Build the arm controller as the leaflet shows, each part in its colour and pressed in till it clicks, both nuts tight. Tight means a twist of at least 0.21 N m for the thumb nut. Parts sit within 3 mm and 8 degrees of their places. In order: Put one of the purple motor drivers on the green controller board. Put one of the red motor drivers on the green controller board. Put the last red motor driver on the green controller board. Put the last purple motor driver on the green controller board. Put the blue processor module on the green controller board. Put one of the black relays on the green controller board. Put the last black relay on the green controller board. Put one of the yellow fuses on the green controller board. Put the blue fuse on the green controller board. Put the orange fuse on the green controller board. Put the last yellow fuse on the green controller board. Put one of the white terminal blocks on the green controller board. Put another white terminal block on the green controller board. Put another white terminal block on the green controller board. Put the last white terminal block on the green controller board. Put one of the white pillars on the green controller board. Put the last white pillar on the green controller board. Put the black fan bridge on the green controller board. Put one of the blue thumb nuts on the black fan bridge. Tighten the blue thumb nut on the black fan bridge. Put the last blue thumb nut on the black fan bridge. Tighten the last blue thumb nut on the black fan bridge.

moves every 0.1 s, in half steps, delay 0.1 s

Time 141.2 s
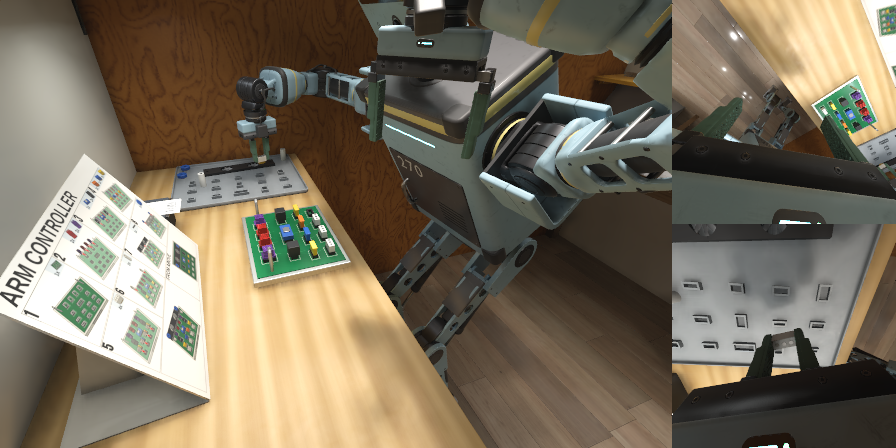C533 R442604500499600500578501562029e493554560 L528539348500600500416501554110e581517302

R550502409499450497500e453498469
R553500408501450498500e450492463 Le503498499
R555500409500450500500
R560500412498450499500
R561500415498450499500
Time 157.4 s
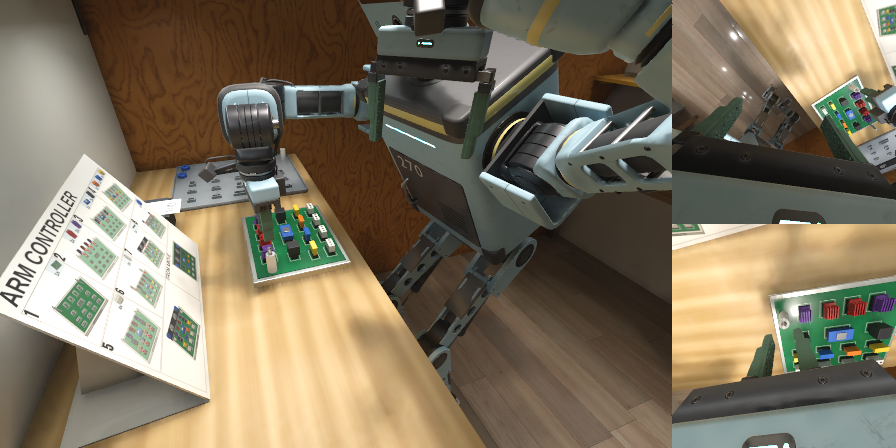C533 R468596382501600501459500591028e458549458 L528539348500600500416500554110e581517302

B480516526
B472523536
B467527542
B465527544
B468525540
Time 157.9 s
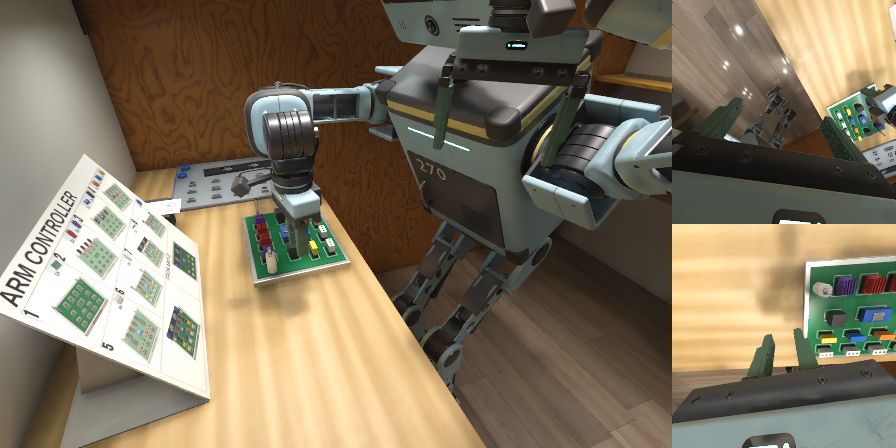C533 R490596368501600501450500587028e472549443 L553539340501600500411501545110e610517300

B475520532
B486512520
hold
hold
hold
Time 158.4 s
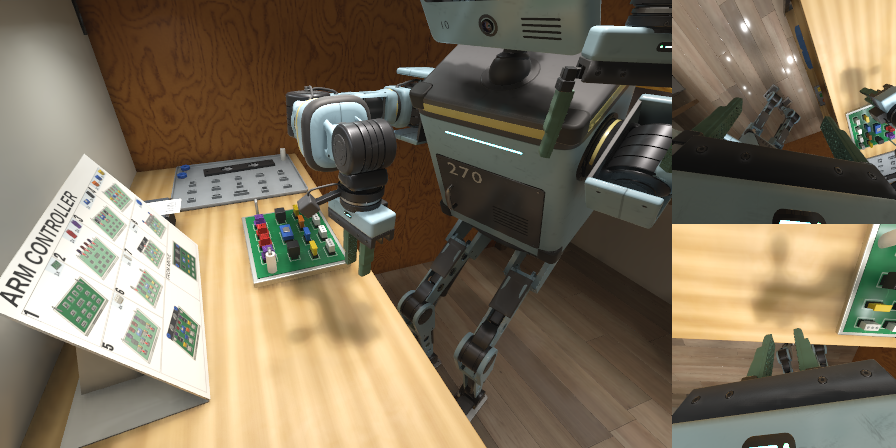C533 R512596356500600501441499581028e486549429 L578539335500600500406500535110e638517301

hold
hold
hold
hold
hold
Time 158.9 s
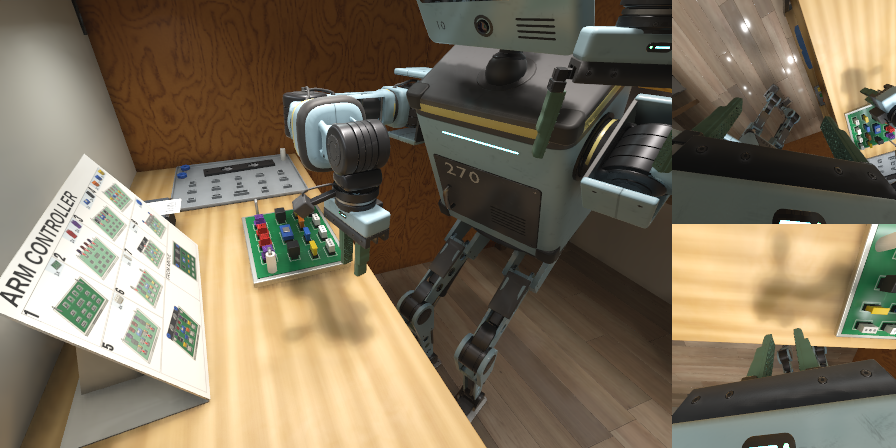C533 R511596357500600501442500581028e486549429 L576539335500600500407500536110e637517301

hold
R492500530500502500500
R482502561500506500500
R472504583499514502500
R471504594499522502500
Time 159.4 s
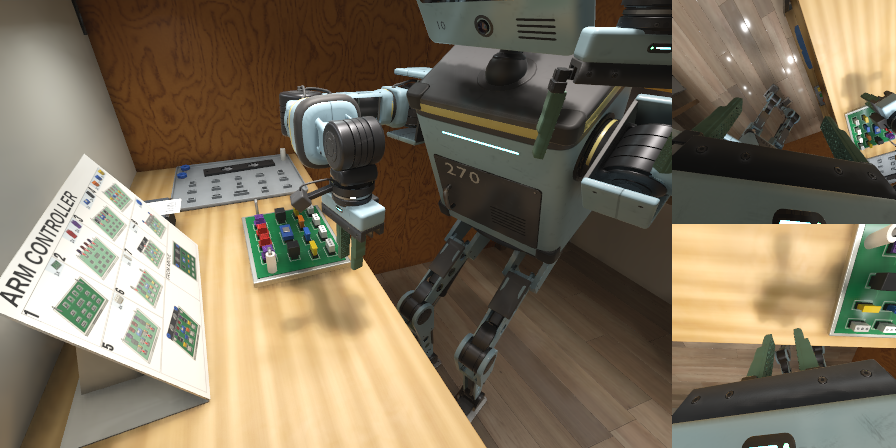C533 R509596363500600501443500582028e482550435 L576539335500600500407500536110e637517301

R470502600499526502500
R469502602499528502500
R469502602499528502500
R469504602502528501500
R469504602502528501500e492496610
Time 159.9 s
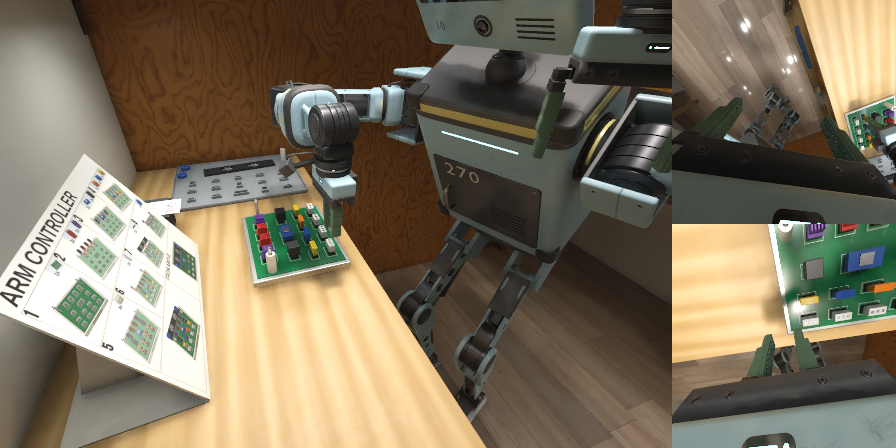C533 R500597390498600499464501593028e473551462 L576539335500600500407500536110e637517301

R469502602501528503500
R469502602501528503500
R471504603501528503503
R469504602501528503500
R469504602501528503500
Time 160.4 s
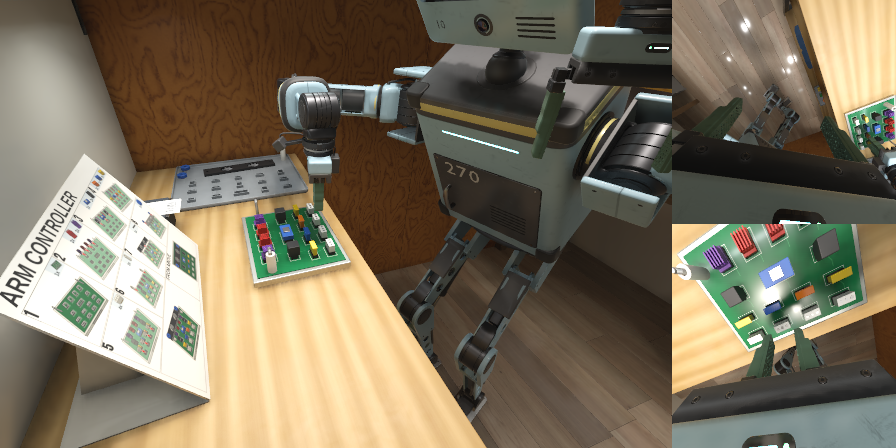C533 R492598418496600499490500600031e474552492 L576539335500600500407500536110e637517301

R469502602502528501500
R469502602502526501500
R470504604501526503500
R470504604501528503500
R471502603501528503500
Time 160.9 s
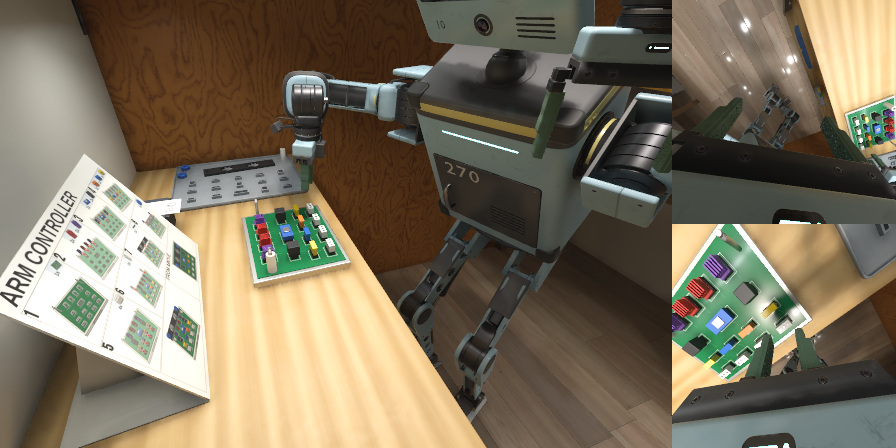C533 R483599445494600501516500599031e487553522 L576539335500600500407500536110e637517301

R469502602501528503500
R469504602503528504500
R471504603504528502500e573506559
R471504603502526501500e572510551
R471502603501526503503e573506545
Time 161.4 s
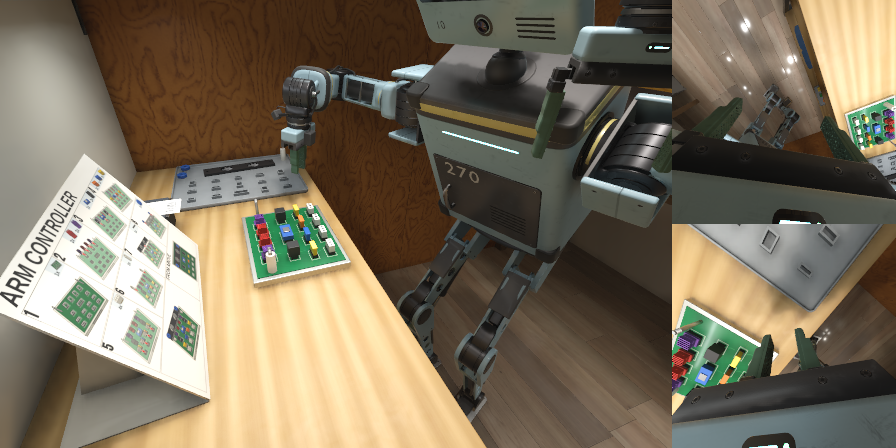C533 R474600473492600503542500591031e507553543 L576539335500600500407500536110e637517301

R471502603503528504500e567502537
R471504603504528502500e556500527
R469504602504528502500e553502525
R471504603503528504500e547504519
R471504603503528504500
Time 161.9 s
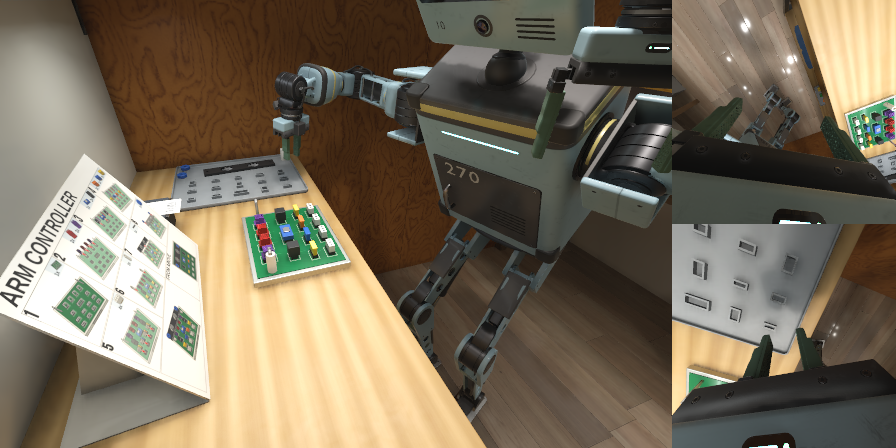C533 R466601502491599507564500577034e525554552 L576539335500600500407500536110e637517301

R471504603504528502500
R472504601502526501500
R472502601502524501500e516502504
R471502603504516502500e508508502
R473504599
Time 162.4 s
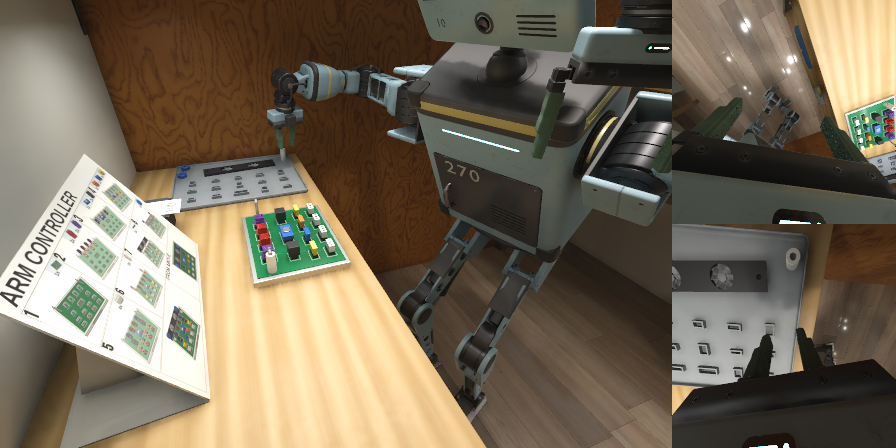C533 R457602530492599510581500558034e532554555 L576539335500600500407500536110e637516301

R472510592
R476520580
R484532550e492506498
R494538519
R498526504
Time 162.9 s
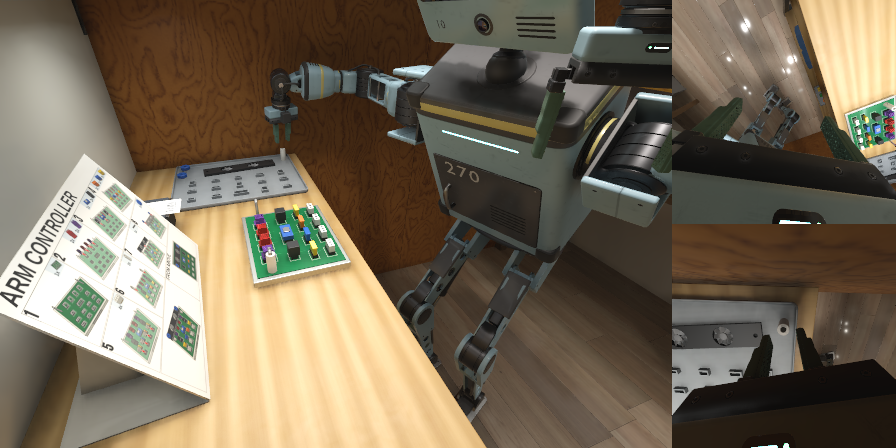C533 R451606552492599511583500556034e532554555 L576539335500600500407500536110e637517301

hold
hold
hold
hold
R498506495489500494500
R499512490482500488500
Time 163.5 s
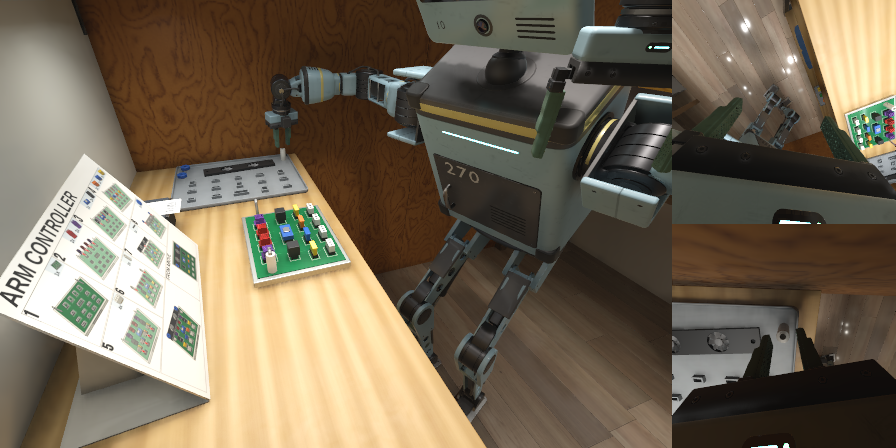C533 R450610553492599511583500556034e532555555 L576539335500600500407500536110e637517301

R498520492483500489500
R500526496488500493500
R501526498
R500524500
R500514500
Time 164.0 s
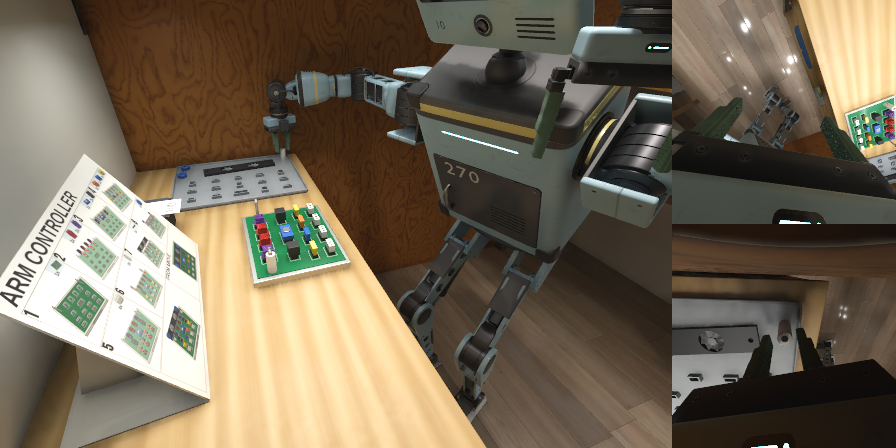C533 R450615551499600499583501556034e528556554 L576539335500600500407500536110e637517301

hold
hold
R502500501500500500476
hold
hold
